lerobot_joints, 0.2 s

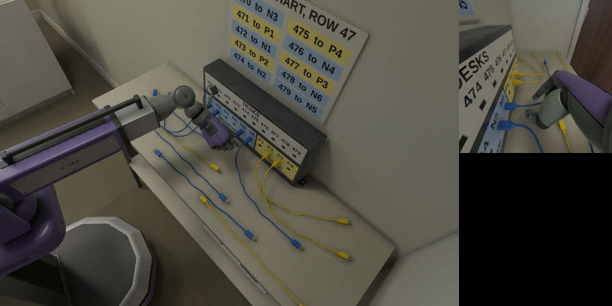R joints -4 92 78 -47 -70 122, 727 -91 109, 60 -8 -79, -12 -99 0, 9, tips 16 28 122, 15 67 123, 6 37 87, -8 31 78, -18 32 70. Torso joints 542. Base. Camera 379 -552 873, 33 46 -82, 85 -52 5
{"j1.pos": -3.6, "j2.pos": 91.8, "j3.pos": 78.3, "j4.pos": -46.7, "j5.pos": -69.7, "j6.pos": 121.6, "grip.pos": 9, "thumb_x.pos": 15.6, "thumb_y.pos": 28.1, "thumb_z.pos": 121.7, "index_x.pos": 15.4, "index_y.pos": 66.8, "index_z.pos": 122.8, "middle_x.pos": 6.4, "middle_y.pos": 36.5, "middle_z.pos": 87.0, "ring_x.pos": -8.4, "ring_y.pos": 31.4, "ring_z.pos": 78.0, "little_x.pos": -18.4, "little_y.pos": 32.2, "little_z.pos": 70.3, "t1.pos": 542.0, "forward.pos": 0.0, "left.pos": 0.0, "turn_left.pos": 0.0}

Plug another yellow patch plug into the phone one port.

{"j1.pos": -7.5, "j2.pos": 89.4, "j3.pos": 87.3, "j4.pos": -51.4, "j5.pos": -82.5, "j6.pos": 136.7, "grip.pos": 9, "thumb_x.pos": 15.4, "thumb_y.pos": 28.2, "thumb_z.pos": 121.5, "index_x.pos": 14.9, "index_y.pos": 67.5, "index_z.pos": 123.2, "middle_x.pos": 6.3, "middle_y.pos": 36.6, "middle_z.pos": 87.0, "ring_x.pos": -8.5, "ring_y.pos": 31.0, "ring_z.pos": 76.9, "little_x.pos": -17.6, "little_y.pos": 32.7, "little_z.pos": 70.5, "t1.pos": 542.0, "forward.pos": 0.1, "left.pos": 0.0, "turn_left.pos": 0.0}
